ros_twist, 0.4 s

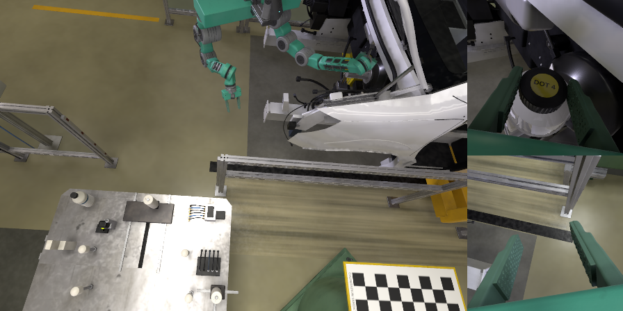R 413 -230 299, 50 0 -87, 0 -100 0, 62. L 468 646 520, -43 82 -38, 89 47 0, 57. Base. Camera 1146 -644 1562, -32 21 -92, 38 92 8

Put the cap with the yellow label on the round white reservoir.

right_twist: {linear: {x: 0.000, y: 0.000, z: 0.000}, angular: {x: 0.00, y: 0.00, z: 0.00}}
right_gripper: {position: 0.062}
left_twist: {linear: {x: -0.012, y: 0.045, z: -0.038}, angular: {x: 0.00, y: 0.00, z: 0.32}}
left_gripper: {position: 0.045}
cmd_vel: {linear: {x: 0.000, y: 0.000}, angular: {z: 0.000}}
